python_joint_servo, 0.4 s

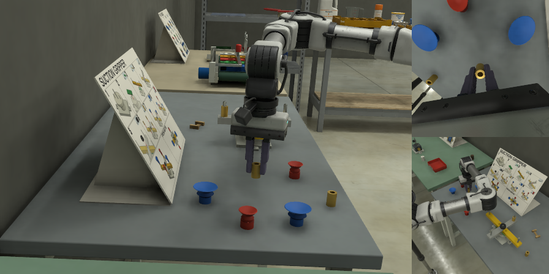R joints 9 94 -94 107 -87 85 3, 587 340 74, 0 0 -100, 100 9 0, 18. Torso joints 625. Base. Camera 352 1271 452, 34 -89 -31, -93 -36 3
arm.servo_j([0.153, 1.639, -1.642, 1.863, -1.526, 1.485, 0.046])
arm.gripper.move(0.018)
torso.move(0.625)
base.move(0.000, 0.000, 0.000)

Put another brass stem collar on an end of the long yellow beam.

arm.servo_j([0.149, 1.643, -1.637, 1.857, -1.519, 1.489, 0.044])
arm.gripper.move(0.000)
